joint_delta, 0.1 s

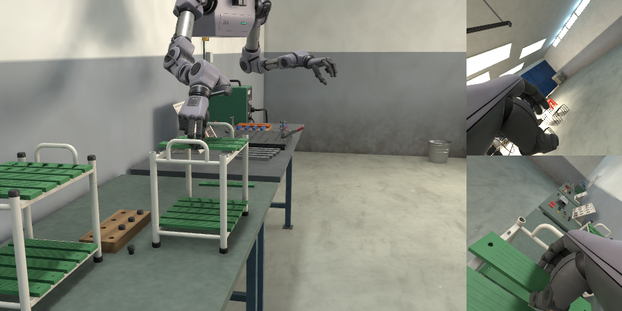R joints 20 36 58 3 -59 54, 492 -682 290, -1 -2 -100, 46 -89 1, 36, tips 14 15 124, 22 67 125, 5 66 125, -12 43 56, -28 40 51. L joints -36 26 137 9 -22 8, 394 281 431, 63 -11 -77, -74 24 -63, 43, tips 15 -18 124, 23 -76 126, 5 -75 126, -11 -40 66, -27 -38 60. Torso joints 758. Base. Camera 1444 -1697 556, -62 76 -21, 78 63 0

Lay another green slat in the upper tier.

R501496486499514501485t502524495i499490497m500488495r500499500l500499501 L500500500500500500499t500500500i500500500m500500500r500499499l500500499 B500500500
